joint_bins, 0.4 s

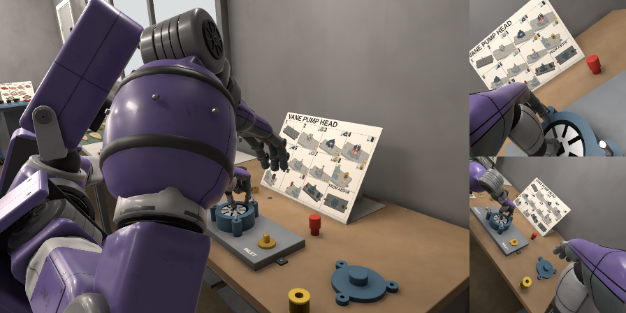R joints 151 86 -61 122 -66 101 -158, 331 -300 324, 0 -1 -100, 91 42 -1, 96, tips 16 -32 111, 21 125 112, 4 125 113, -13 126 109. L joints 96 36 -58 117 38 -102 68, 546 111 84, 4 2 -100, -99 -13 -4, 17, tips 15 -25 124, 15 -69 126, 6 -44 69, -10 -40 63. Torso joints 356. Base. Camera 104 -717 517, 44 85 -30, 87 -48 -7

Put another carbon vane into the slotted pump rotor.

128 128 128 128 128 128 129 255 128 128 128 128 128 128 128 128 128 128 128 128 139 144 139 139 149 121 123 44 128 128 128 128 128 128 128 128 129 128 128 129 128 128 128 128
